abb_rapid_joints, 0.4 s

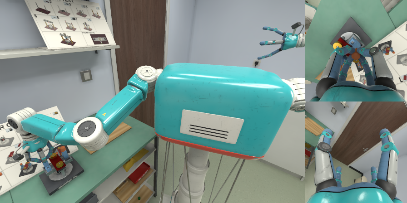R joints 43 56 20 120 -64 74 -90, 363 -236 620, 31 94 -14, 94 -33 -8, 126, tips 0 -73 123, 72 0 123, 0 72 123, -72 0 123. L joints -62 22 80 79 -117 97 69, -295 664 156, 0 -1 -100, -93 36 0, 13, tips 0 13 122, 13 0 122, 0 -14 122, -14 0 122. Torso joints 589. Base. Camera -559 65 668, 85 28 -45, 31 -95 1
T_ROB_R: MoveAbsJ [43.1,55.9,20.2,119.8,-64.1,73.8,-90.1], vmax, fine, tool0;
T_ROB_R: g_MoveTo 126.1;
T_ROB_R: Set_thumb [0.0,-72.6,123.2];
T_ROB_R: Set_index [72.4,0.0,123.3];
T_ROB_R: Set_middle [0.0,72.4,123.3];
T_ROB_R: Set_ring [-72.4,0.0,123.3];
T_ROB_L: MoveAbsJ [-61.8,22.5,80.3,79.3,-117.0,96.7,68.7], vmax, fine, tool0;
T_ROB_L: g_MoveTo 13.3;
T_ROB_L: Set_thumb [0.0,12.6,121.8];
T_ROB_L: Set_index [12.8,0.0,122.3];
T_ROB_L: Set_middle [0.0,-14.1,121.9];
T_ROB_L: Set_ring [-14.1,0.0,121.7];
Set_torso [589.3];
Set_base [0.0,0.0,0.0];

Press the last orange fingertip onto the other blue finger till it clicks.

T_ROB_R: MoveAbsJ [43.1,55.9,20.1,119.9,-64.2,73.7,-90.0], vmax, fine, tool0;
T_ROB_L: MoveAbsJ [-61.5,22.5,80.0,79.1,-117.3,96.2,68.6], vmax, fine, tool0;
T_ROB_L: g_MoveTo 12.8;
T_ROB_L: Set_thumb [0.0,14.4,122.0];
T_ROB_L: Set_index [13.5,0.0,122.9];
T_ROB_L: Set_middle [0.0,-15.2,122.5];
T_ROB_L: Set_ring [-14.8,0.0,122.3];
Set_base [0.1,0.1,0.0];
